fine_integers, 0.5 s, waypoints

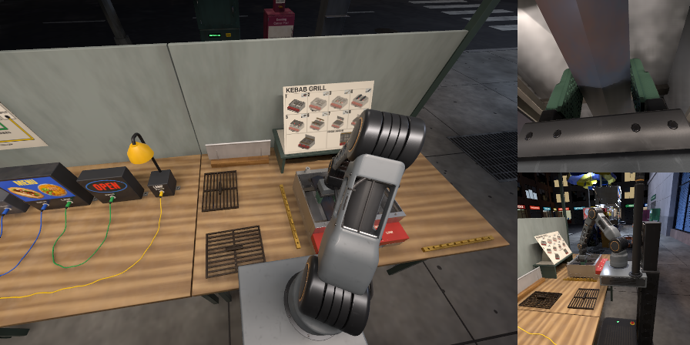R 416 -192 105, 0 0 -100, 0 100 0, 56. Base. Head -8 50. Camera 16 155 802, 64 -9 -77, -14 -99 0
41582,-19218,10537,-38,-31404,40,5562,0,0,0,-1423,8733

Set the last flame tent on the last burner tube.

41582,-19218,10337,-185,-31408,42,4567,83,0,2,-1418,8733
